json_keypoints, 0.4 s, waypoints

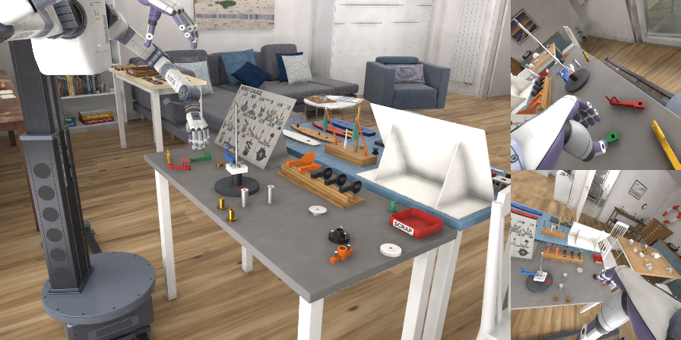R 420 -401 515, 1 14 -99, 100 0 1, 96, tips 15 -12 123, 21 106 124, 4 106 125, -13 107 122, -28 104 102. L 408 124 70, -6 -3 -100, -40 92 0, 33, tips 15 -23 124, 21 -71 126, 4 -71 125, -12 -72 121, -27 -74 110. Base. Camera 584 -1531 598, 4 93 -36, 100 -4 0
{"right": {"points": [419.3, -417.6, 634.1, 362.0, -400.9, 515.0, 478.0, -400.7, 515.6], "thumb": [15.0, -12.0, 123.1], "index": [21.1, 105.7, 124.2], "middle": [4.0, 106.2, 125.3], "ring": [-12.5, 106.7, 121.6], "little": [-28.1, 104.4, 102.2]}, "left": {"points": [414.6, 127.6, 190.1, 397.0, 148.9, 70.4, 418.4, 100.0, 70.4], "thumb": [14.7, -22.7, 124.4], "index": [21.3, -71.0, 125.6], "middle": [3.7, -71.2, 125.4], "ring": [-12.3, -71.9, 121.3], "little": [-27.3, -73.6, 109.5]}, "base": [0.0, 0.0, 0.000]}

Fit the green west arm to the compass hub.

{"right": {"points": [419.2, -417.7, 633.8, 361.8, -401.0, 514.6, 477.8, -400.8, 515.2]}, "left": {"points": [410.0, 134.4, 184.1, 392.5, 156.7, 64.5, 411.2, 106.9, 64.3], "thumb": [14.8, -22.8, 124.5], "index": [21.3, -70.7, 125.6], "middle": [3.7, -71.2, 125.3], "ring": [-12.1, -71.8, 121.3], "little": [-27.3, -73.7, 109.5]}, "base": [-0.1, 0.3, 0.000]}
